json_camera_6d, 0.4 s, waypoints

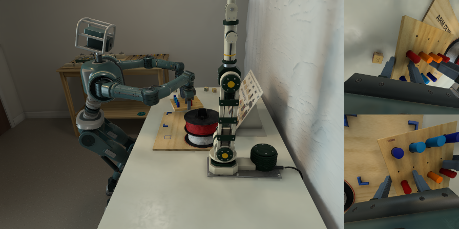R 101 -62 1688, 2 78 62, -18 -61 77, 57. L 74 -123 1816, 13 99 5, 13 3 -99, 38. Base. Camera 786, -6 -90 -44
{"right": {"position": [0.101, -0.062, 1.688], "rotation": [-0.984, 0.124, -0.128, -0.177, -0.608, 0.774], "gripper": 0.057}, "left": {"position": [0.074, -0.123, 1.816], "rotation": [0.983, -0.138, 0.123, 0.129, 0.034, -0.991], "gripper": 0.038}, "base": [0.000, 0.000, 0.000]}

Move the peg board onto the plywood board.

{"right": {"position": [0.098, -0.069, 1.695], "rotation": [-0.982, 0.129, -0.135, -0.186, -0.632, 0.752], "gripper": 0.055}, "left": {"position": [0.072, -0.122, 1.806], "rotation": [0.984, -0.137, 0.114, 0.115, 0.001, -0.993], "gripper": 0.035}, "base": [-0.002, 0.011, -0.054]}
